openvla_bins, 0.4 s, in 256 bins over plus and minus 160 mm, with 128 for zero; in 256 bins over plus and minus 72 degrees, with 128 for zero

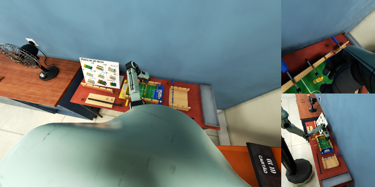R 30 -129 966, -5 50 86, 99 -10 11, 22, tips 20 36 149, 31 77 150, 8 77 150, -13 48 80. Base. Head 20 62. Camera 945, 0 -47 -88

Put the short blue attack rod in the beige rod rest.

111 125 133 131 145 150 50 128 128 128 128 128 128 128 128 128 128 128 128 128 128 128 128 128
